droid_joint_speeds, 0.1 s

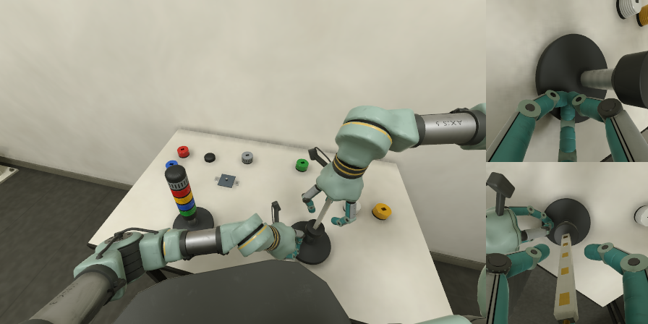R joints 105 61 -108 137 -119 98 -33, 344 -269 941, 1 0 -100, -22 -98 0, 49, tips 0 -32 147, 28 16 146, -28 16 147. L joints 47 4 -87 105 -165 71 0, 335 -219 774, 13 -64 -76, 15 -74 65, 0, tips 0 6 146, 5 -2 146, -5 -2 146. Torso joints 353. Base. Head -10 45. Camera 104 -16 1390, 69 -12 -71, -18 -98 0

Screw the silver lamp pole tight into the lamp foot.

[0.15, 0.04, -0.16, -0.01, 0.13, -0.18, -1.98, 0.65, 0.000, 0.000, 0.000, 0.000, 0.000, 0.000, 0.000, 0.000, 0.000, 0.00, 0.00, 0.00, 0.00, 0.00, 0.00, 0.00, 0.65, 0.000, 0.000, 0.000, 0.000, 0.000, 0.000, 0.000, 0.000, 0.000, 0.001, 0.000, 0.000, 0.00, 0.00, 0.00]
